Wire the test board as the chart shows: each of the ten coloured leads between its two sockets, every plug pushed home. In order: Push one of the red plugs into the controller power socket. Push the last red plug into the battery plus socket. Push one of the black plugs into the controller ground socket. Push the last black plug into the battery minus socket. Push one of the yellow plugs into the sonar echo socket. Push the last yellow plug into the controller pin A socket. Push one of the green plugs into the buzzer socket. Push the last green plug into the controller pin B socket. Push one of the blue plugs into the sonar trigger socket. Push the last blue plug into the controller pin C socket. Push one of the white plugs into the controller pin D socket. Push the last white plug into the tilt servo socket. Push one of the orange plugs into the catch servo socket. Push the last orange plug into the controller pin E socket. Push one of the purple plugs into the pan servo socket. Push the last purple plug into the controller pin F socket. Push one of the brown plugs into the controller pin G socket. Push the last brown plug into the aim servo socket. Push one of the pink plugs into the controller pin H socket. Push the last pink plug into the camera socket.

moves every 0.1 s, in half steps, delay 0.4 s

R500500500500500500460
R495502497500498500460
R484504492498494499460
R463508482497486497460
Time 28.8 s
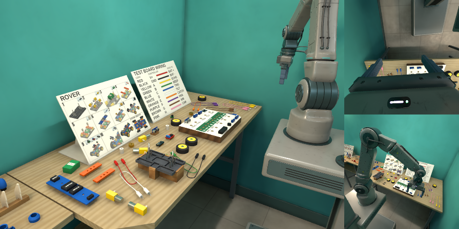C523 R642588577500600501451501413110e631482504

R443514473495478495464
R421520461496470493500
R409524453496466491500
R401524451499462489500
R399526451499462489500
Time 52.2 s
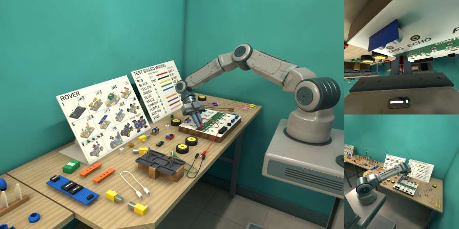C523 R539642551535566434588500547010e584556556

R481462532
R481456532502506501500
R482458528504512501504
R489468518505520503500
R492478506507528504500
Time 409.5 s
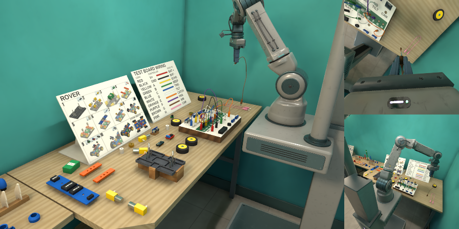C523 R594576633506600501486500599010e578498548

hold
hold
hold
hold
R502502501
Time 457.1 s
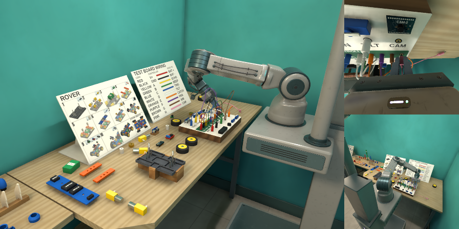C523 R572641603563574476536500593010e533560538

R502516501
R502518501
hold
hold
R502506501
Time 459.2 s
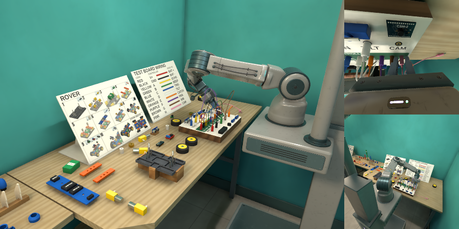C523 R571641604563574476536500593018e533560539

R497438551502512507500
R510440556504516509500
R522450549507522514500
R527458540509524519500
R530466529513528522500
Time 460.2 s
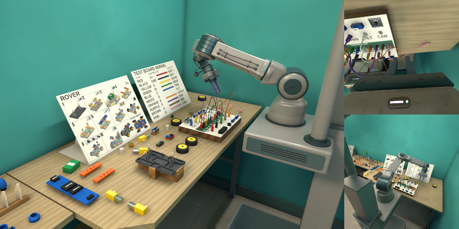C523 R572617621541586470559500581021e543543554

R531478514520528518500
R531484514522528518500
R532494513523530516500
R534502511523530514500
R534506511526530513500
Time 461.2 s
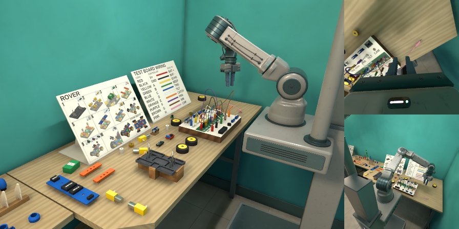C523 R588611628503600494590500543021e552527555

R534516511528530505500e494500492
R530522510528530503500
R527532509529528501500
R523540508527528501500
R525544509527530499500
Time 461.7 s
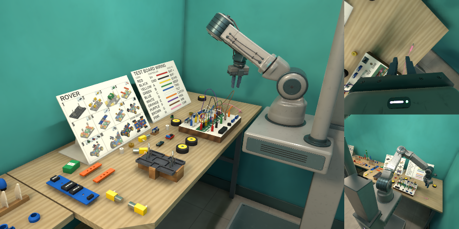C523 R597614632497598520599500515021e553524553

R525548509528530497500e472544497
R521552508526528496500e464562497
R521558508524526496500
R519568507518522496500
R516576508514518495500
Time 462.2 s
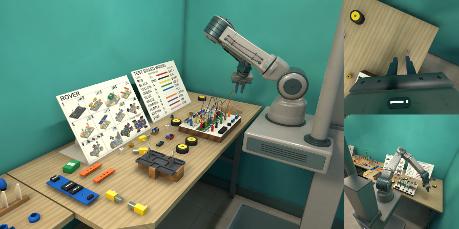C523 R603623634503591541600500491021e550527552

R511572507509512498500
R505564503504506499500
R502542501e490550506
R500524500
R500510500
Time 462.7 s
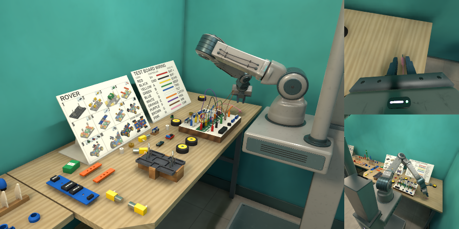C523 R608640636516583553596500472021e542545553

R500504500
hold
hold
hold
R500504500502500499500
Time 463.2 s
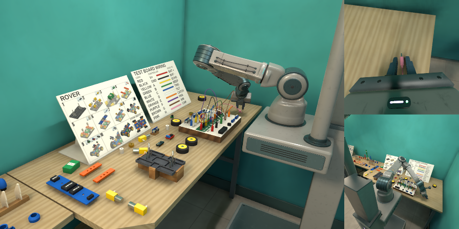C523 R608648636517583554595500470021e540557555

R500508500505500497500
R498510499505498497500
R500510500
R500510500
R502512501
R500512500
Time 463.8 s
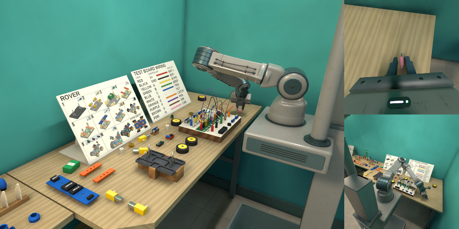C523 R608649636517581555596500470021e539559554

R500512500
R500510500
R500510500
R500500500
hold
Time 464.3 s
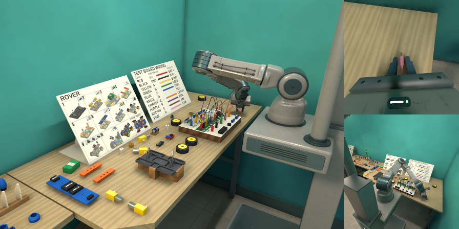C523 R608652636517581556596500471021e538563554

hold
hold
hold
hold
R500500500500500500479
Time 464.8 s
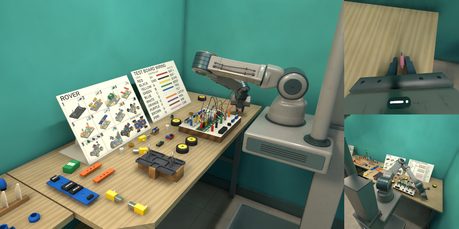C523 R608652636517581556596500471021e538564554

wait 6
R501492498
R501482498
R498466499495500503500
R494452498491498504500
R488444497480498507500
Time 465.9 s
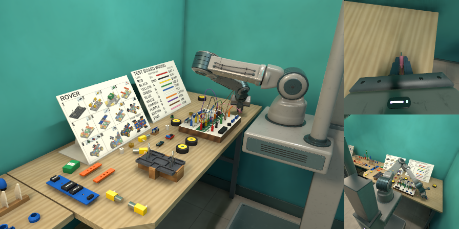C523 R608652636517581556596500471011e538564554

R483444493471496509500e551378520
R481444495466494510500
R479448494462492511500
R477448494460492510500
R475450493461494508500
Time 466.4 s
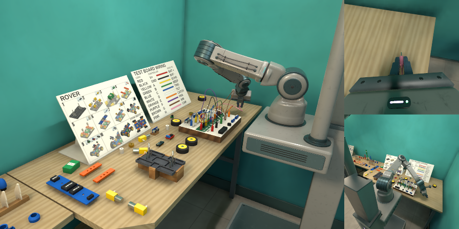C523 R607643635514585551596500472011e542548555

R470452490461494508500e513492512
R462456488461492508500
R456462486459492508500
R450464487459492508500
R448464484461492508500
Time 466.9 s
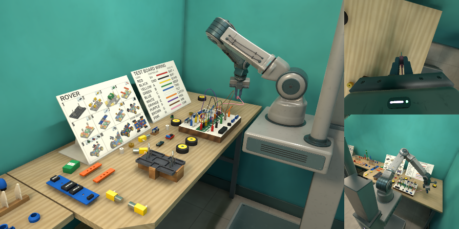C523 R601630634505597522598500478011e554529559

R448464484461492506500
R446470484461492506500
R441478482459492506500
R437488479459492506500
R434500474462490504500
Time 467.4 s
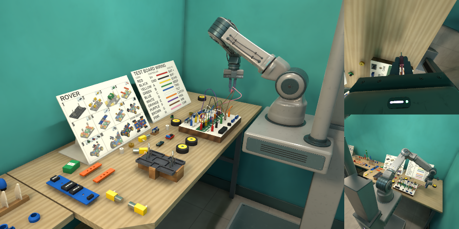C523 R590619630498599487599500485011e557529564

R431512471462490504500
R432520469464490503500
R436534467468492502500
R444548462475494502500
R457564458483496502500e476548496
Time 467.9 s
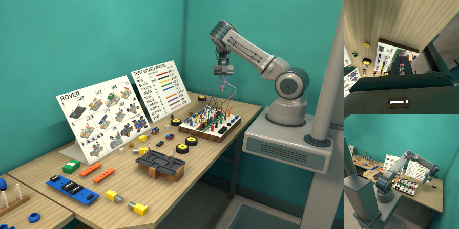C523 R575614625497589455600500493011e559534571

R471570455
R483564456498500499500
R491550463
R496534476
R497518487
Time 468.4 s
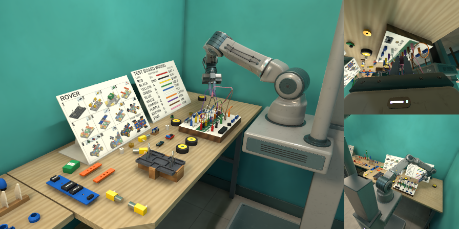C523 R560624616500575434600500500011e556546574

R499506496
hold
hold
R500502500
R500506500
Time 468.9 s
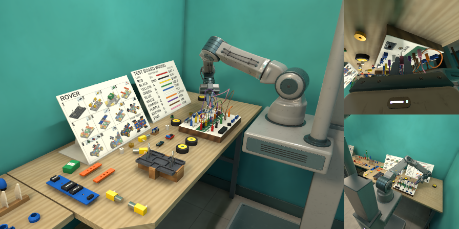C523 R557636608500574433600500500011e551550571

R500510500
R498512499
R498512499
R500512500
R502512501
R500512500
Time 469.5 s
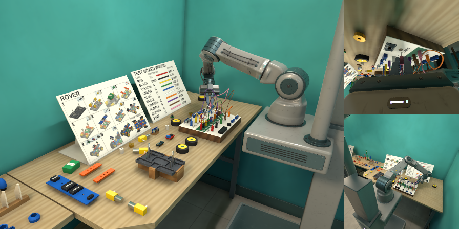C523 R557637608500574433600500500011e551551571

R501516498
R501514496
R501510496
hold
hold
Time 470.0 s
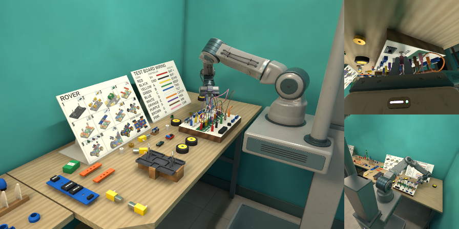C523 R557640609500574433600500500011e552553572

hold
R501508496
R501510496
R501514496
R501516496
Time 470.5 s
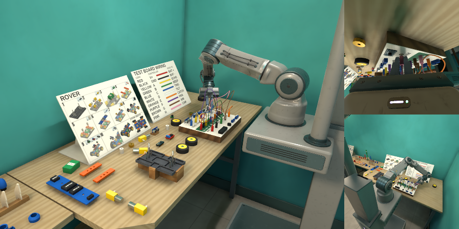C523 R557641609500574433600500500011e552553572

R499518496
R499516496
R499516496
hold
R499514496
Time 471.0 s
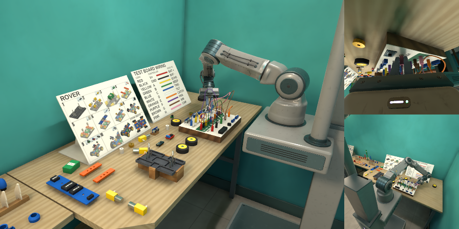C523 R557642609500574433600500500011e552554572

R499510496
hold
hold
hold
hold
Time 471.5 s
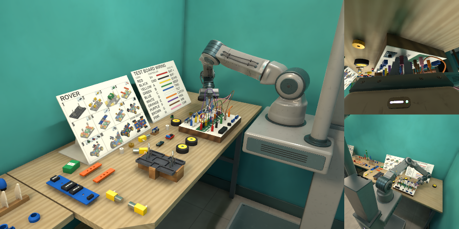C523 R557642609500574432600500500011e552555573

R499506496500500500510
R501504496500500500507
R499498502
R499490510
R501478521
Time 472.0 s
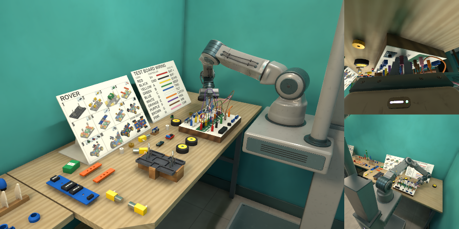C523 R557642609500574433600500500011e552555573

R501464527
R501450533
R500440537500500500503
R500434539502500501500
R499432541506500500508
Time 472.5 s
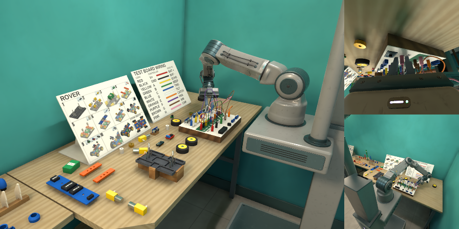C523 R557640611500574433600500500018e553553574

R500432548513500499500
R499434558518500501508
R500444562523500500500
R501454560523500500504
R498468545518500501500
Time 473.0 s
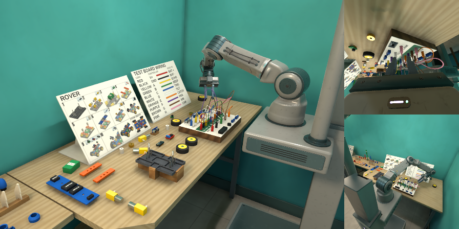C523 R557626620500575434600500500027e557549577

R500478531512500501500
R500490516506500500500
hold
hold
hold
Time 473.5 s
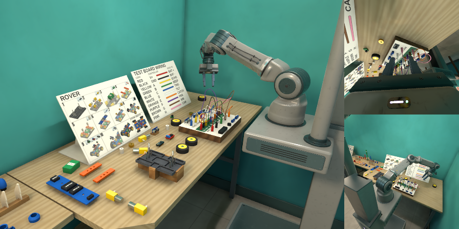C523 R557612634500586449600500500039e562542578

hold
hold
hold
hold
hold
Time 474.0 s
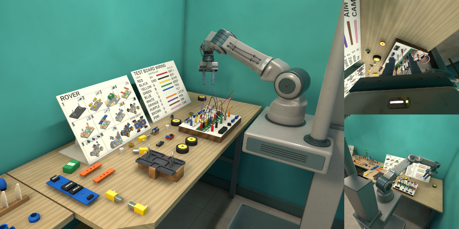C523 R557611636500587451600500500039e562543579

hold
hold
hold
hold
hold
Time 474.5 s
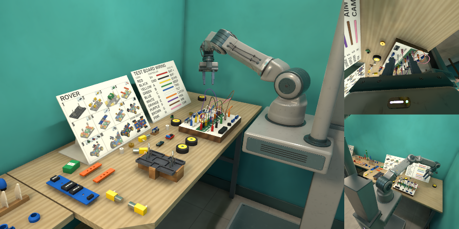C523 R557611636500587451600500500039e562543579

done
